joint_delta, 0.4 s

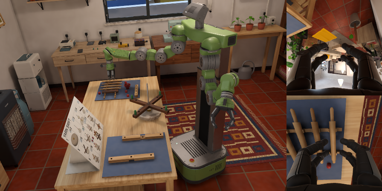R joints 39 57 25 17 138 122 -147, 565 -579 65, 0 -1 -100, -41 -91 1, 30, tips 18 -23 147, 18 23 147, -18 23 147, -18 -23 147. L joints 69 -3 75 73 156 126 29, 356 672 243, 54 47 -70, -66 76 0, 37, tips 19 27 146, 18 -26 146, -18 -26 146, -18 26 147. Torso joints 617. Base. Camera 1082 1455 1032, -32 -81 -50, -91 41 -7

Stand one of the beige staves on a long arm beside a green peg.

R498497488504508491508501t500500500i500500500m500500500r500500500 L500499500500500499500501t500499500i500500500m500501500r500500500 B500500500
